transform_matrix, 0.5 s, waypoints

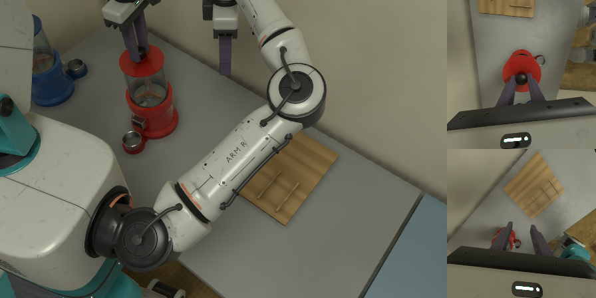R 510 -179 338, 0 0 -100, -93 -37 0, 50. L 514 55 282, 1 1 -100, -100 6 -1, 31. Base. Camera -126 -434 996, 52 21 -83, 37 -93 0
right matrix: 0.370 -0.929 0.001 0.510 -0.929 -0.370 0.002 -0.179 -0.001 -0.001 -1.000 0.338; gripper: 0.050
left matrix: -0.064 -0.998 0.009 0.514 -0.998 0.064 0.010 0.055 -0.010 -0.008 -1.000 0.282; gripper: 0.031
base: 0.000 0.000 0.000

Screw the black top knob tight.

right matrix: 0.370 -0.929 0.001 0.510 -0.929 -0.370 0.002 -0.179 -0.002 -0.001 -1.000 0.338
left matrix: -0.903 -0.431 0.000 0.514 -0.431 0.903 0.009 0.054 -0.004 0.008 -1.000 0.282; gripper: 0.026
